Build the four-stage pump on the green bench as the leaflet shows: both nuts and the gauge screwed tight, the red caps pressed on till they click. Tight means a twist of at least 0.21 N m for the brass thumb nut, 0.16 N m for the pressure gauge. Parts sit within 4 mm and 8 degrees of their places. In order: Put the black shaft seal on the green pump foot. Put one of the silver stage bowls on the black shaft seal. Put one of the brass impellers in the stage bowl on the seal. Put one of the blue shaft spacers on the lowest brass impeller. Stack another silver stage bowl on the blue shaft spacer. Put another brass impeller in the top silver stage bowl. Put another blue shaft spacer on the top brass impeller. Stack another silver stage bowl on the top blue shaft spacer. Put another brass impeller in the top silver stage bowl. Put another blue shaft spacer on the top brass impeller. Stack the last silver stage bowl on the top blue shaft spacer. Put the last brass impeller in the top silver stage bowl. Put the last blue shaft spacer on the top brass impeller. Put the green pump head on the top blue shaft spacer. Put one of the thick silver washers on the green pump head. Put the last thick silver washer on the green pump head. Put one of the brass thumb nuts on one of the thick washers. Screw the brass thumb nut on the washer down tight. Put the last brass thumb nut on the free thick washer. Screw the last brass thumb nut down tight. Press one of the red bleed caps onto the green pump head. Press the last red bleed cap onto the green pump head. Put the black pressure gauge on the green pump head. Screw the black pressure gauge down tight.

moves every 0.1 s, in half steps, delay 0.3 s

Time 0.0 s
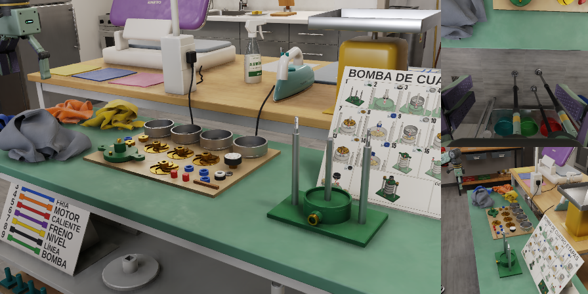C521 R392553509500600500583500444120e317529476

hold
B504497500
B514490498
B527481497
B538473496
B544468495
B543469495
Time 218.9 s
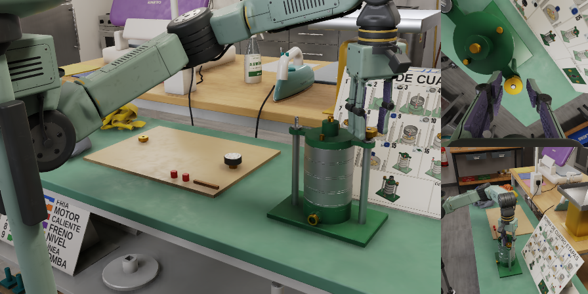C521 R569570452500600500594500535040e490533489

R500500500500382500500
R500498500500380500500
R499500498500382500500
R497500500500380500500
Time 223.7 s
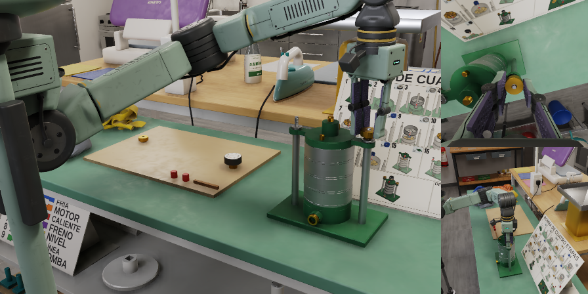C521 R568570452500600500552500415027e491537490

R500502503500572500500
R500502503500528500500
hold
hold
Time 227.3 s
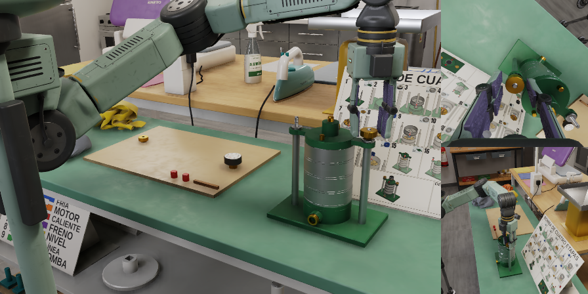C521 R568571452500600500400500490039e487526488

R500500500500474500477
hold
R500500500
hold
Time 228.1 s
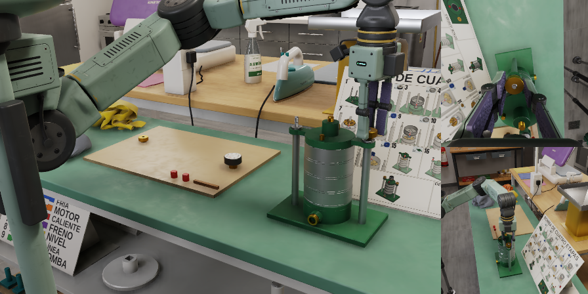C521 R568570452499600500427500431028e486523486

R503500503502508499500
R503500503502550499500
R503500503500594500500
R503500503499616498500
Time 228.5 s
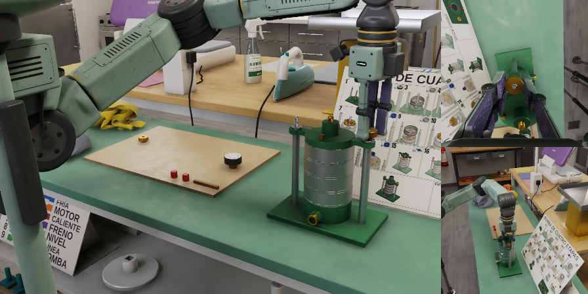C521 R568570452499600500427500432028e486523486

R504500502499622498500
R504500502500622500500
R504500502502624499500
R504500502499624498500
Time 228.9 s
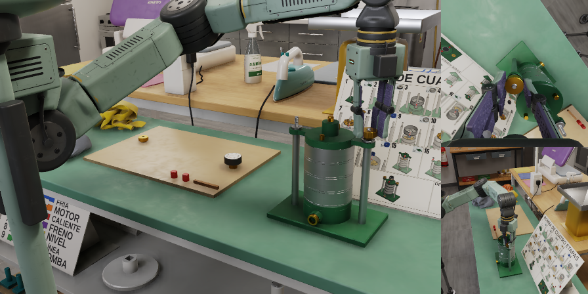C521 R568571452500600500400500492027e487526488

R504500502499620498500
R504500502499622498500
R501500502502624499500
R501500502500622497500
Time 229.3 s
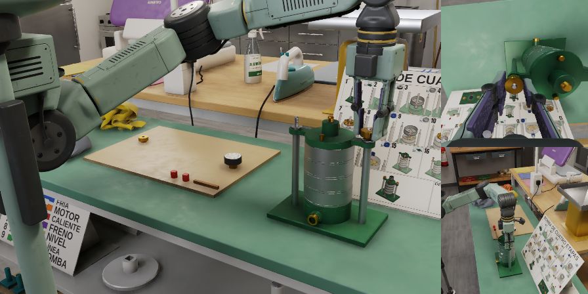C521 R568571452499600500423499564027e488529489

R501500502500624500500
R501500502500620500500
R501500502500620500500
R501500502500620500500
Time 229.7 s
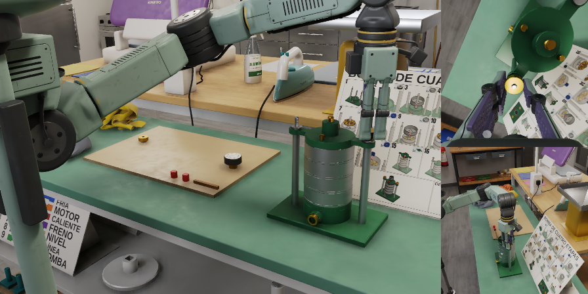C521 R568571452500600500513500599027e489533489

R501500502500622500500
R500500503500622500500
R501502504500622500500
R501502504500620500500e498500501
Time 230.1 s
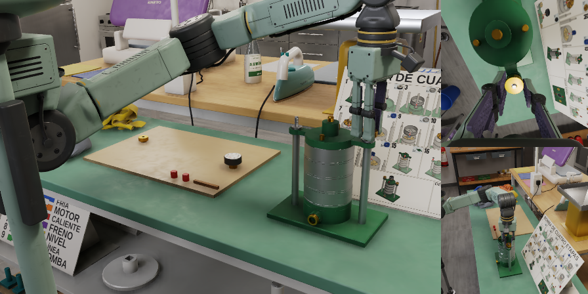C521 R568571452500600500585500552027e490535490

R501502504500620500500
R501502504500622500500
R501502504500622500500
R501502504502620499500
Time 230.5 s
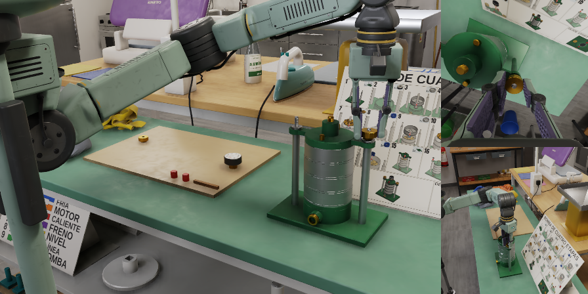C521 R568571452500600500594500467027e491537490

R501502504502620499500
R503500503502618499500
R503500503500610500500
R503500503502572499500
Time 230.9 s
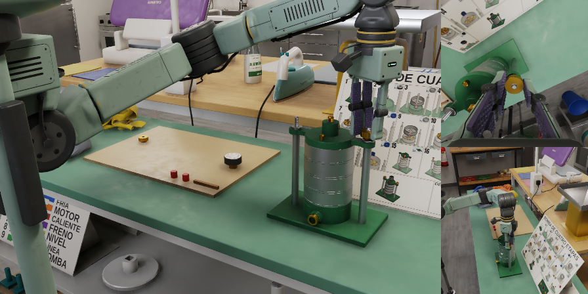C521 R568571452500600500533500405027e491538490

R503500503502526499500
hold
hold
R503500503500500500514
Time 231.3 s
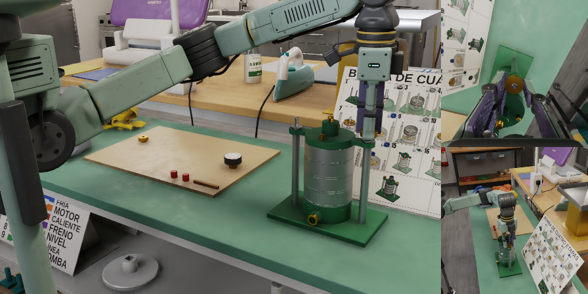C521 R568571452500600500470500405027e492540490

R503500503500500500512
R501500502502498499500
R502500499
R502500499500492500500
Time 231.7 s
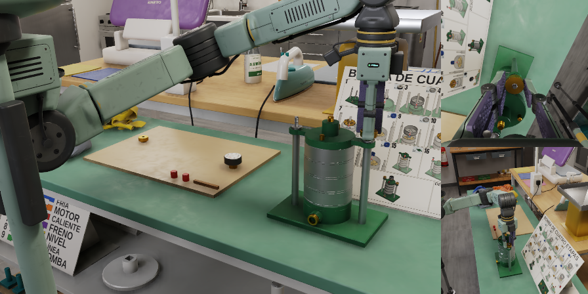C521 R568571453500600499469499405031e492540490

R500500500500454500500
R500500500500412500500
R500500500500390500500
R500500500500388500500
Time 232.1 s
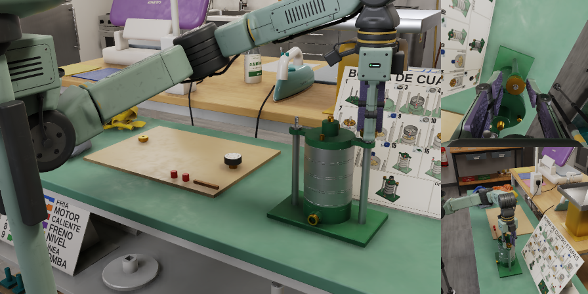C521 R568571452500600500475500403039e492540490

R501500502500386500500
R501500502500386500500
R500500500500388500500
R500500500500388500500
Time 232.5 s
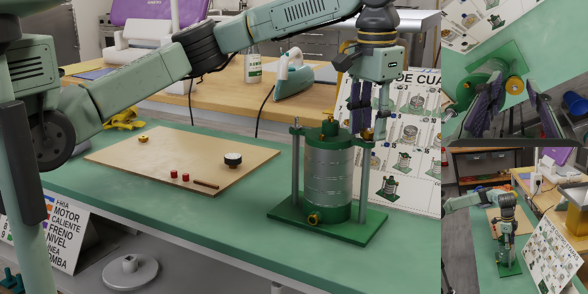C521 R568571452500600500552500414039e491538490

R498500501500386500500
R498500501500386500500
R500500500499388498500
R500500500499386498500
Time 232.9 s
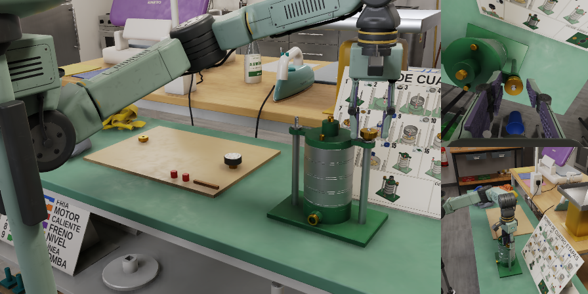C521 R569571453500600500598500482039e491536489

R500500500500386500500
R500500500500386500500
R502500499500388500500
R500498500500386500500
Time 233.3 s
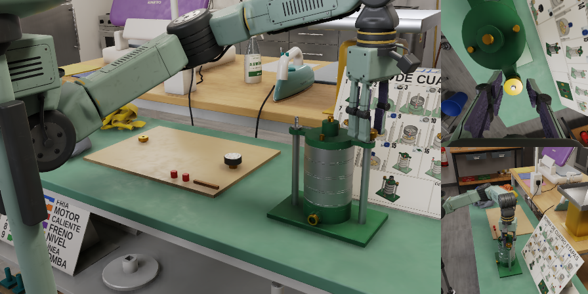C521 R568571453500600500586500551039e489533490

R502498499500388500500
R500500500500388500500
R500502500500388500500
R498500501500388500500
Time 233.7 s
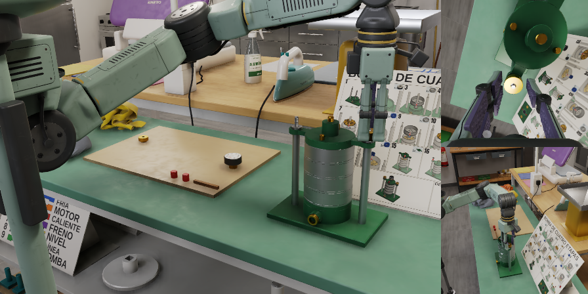C521 R569571452500600500508500600039e488530489

R499498498500388500500
R499500498500384500500e498500501
R500500500500386500500
R501500502500386500500e498502501
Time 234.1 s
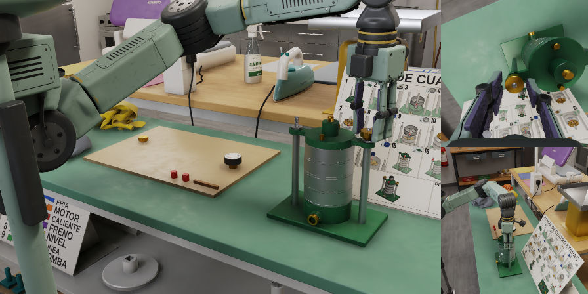C521 R568571453500600500432500574039e487526488

R500498500500386500500e504508502
R499500498500392500500
R500500500500432500500
R500500500500474500477
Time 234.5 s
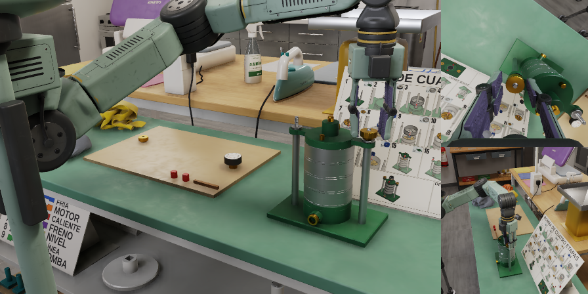C521 R569571452500600500400500499039e487526488

hold
hold
hold
hold
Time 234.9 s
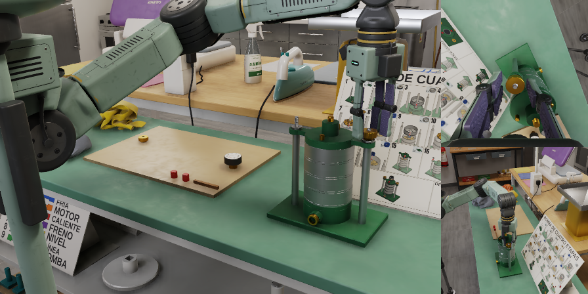C521 R568571452500600500409500458038e487526488

hold
hold
hold
R501500502502508499500
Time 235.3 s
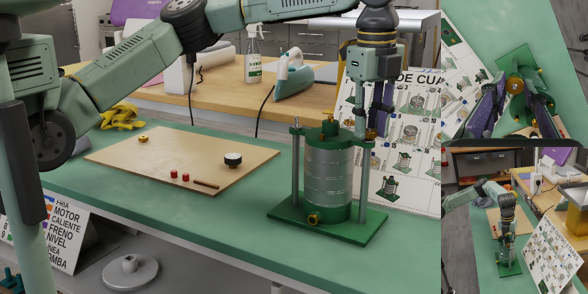C521 R568571452500600500409500459028e487526488

R501498502500550500500
R501498502500594500500
R501498502500618500500
R501498504500624500500
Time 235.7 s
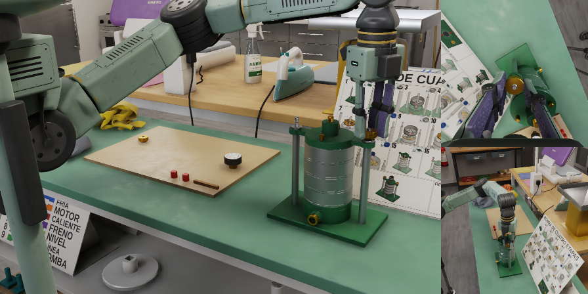C521 R568571452500600500406500465027e487526488

R503498503500624500500
R503500503500620500500
R503500503500620500500
R503498503500620500500
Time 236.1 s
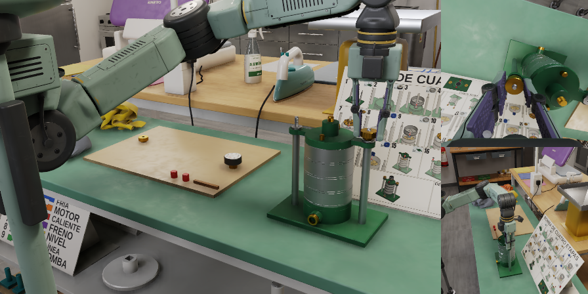C521 R568571452500600500412500547027e488529489

R503498503500622500500
R503498503500620500500
R503498503500622500500
R503498503500622500500
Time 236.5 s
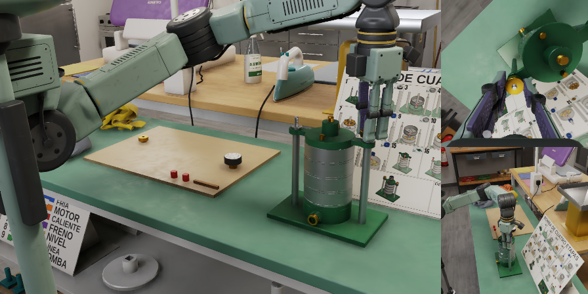C521 R568571452500600500480500598027e489532489

R503498503499622498500
R503498503499622498500
R503498503500622500500
R503500503500624500500
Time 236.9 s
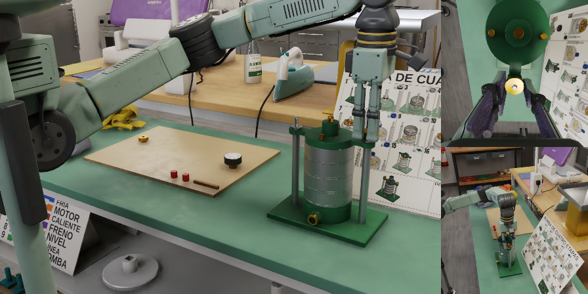C521 R568571452500600501555500584027e490535490

R503500503500620500500e500500500
R503500503500620500500
R503500503500620500500
R501500502500622500500
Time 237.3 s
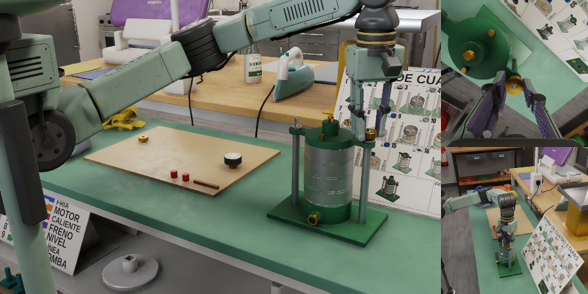C521 R568571452500600500600500509027e491538490

R501500502500622500500
R503500500500614500500e497486497
R501500502500572500500
R501500502500530500500
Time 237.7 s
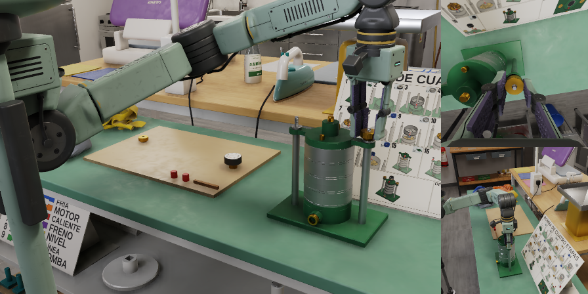C521 R568571452500600500570500428027e491538490

hold
hold
R498500501502502499515
hold
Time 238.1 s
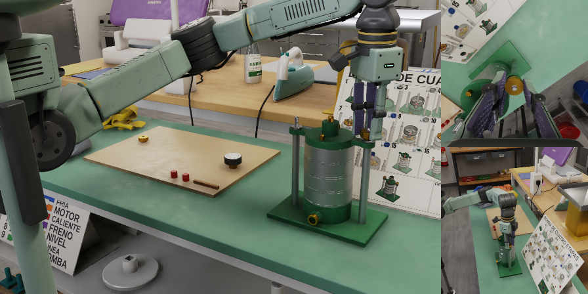C521 R569571452500600500524500403027e491537490

R500500500500502500500
hold
hold
hold
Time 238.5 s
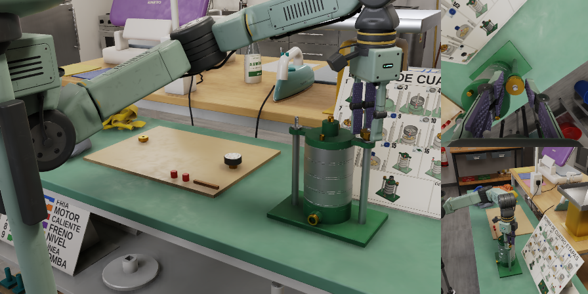C521 R568571453500600500523500403039e491537490

R500474500
R494448502500498500506
R473440524500492500500
R449450551500484500500
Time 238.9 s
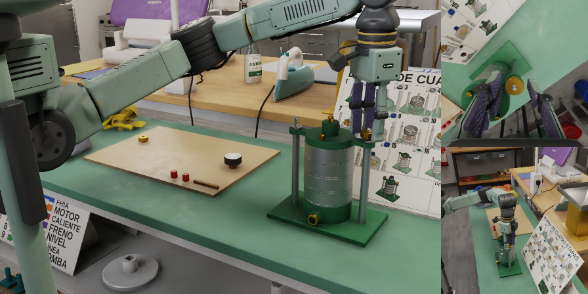C521 R568571452500600500523500403042e491537490

R435472571500478500500
R429492576500476500500
R423502579498476501500
R418506583500474503500
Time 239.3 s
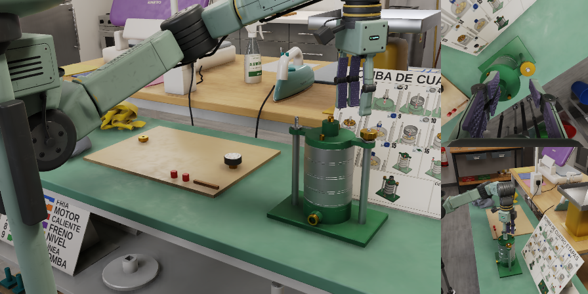C521 R561559459501600500530500405048e486531493

R421510583500474503500e414500562
R427516578500474503500
R427520578498474501500
R426524579498474501500
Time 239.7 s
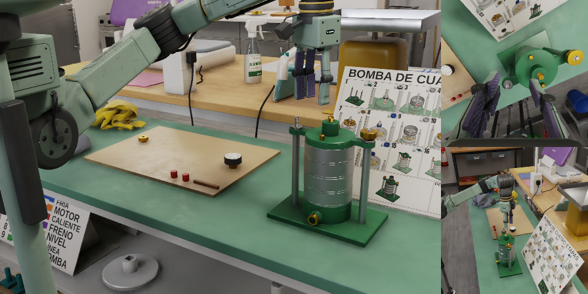C521 R545560476501600500547500412048e470531509

R427528575500476503500
R427530575501474502500e406502532
R426530573501474502500e399488522
R426528573500474500500e403496516
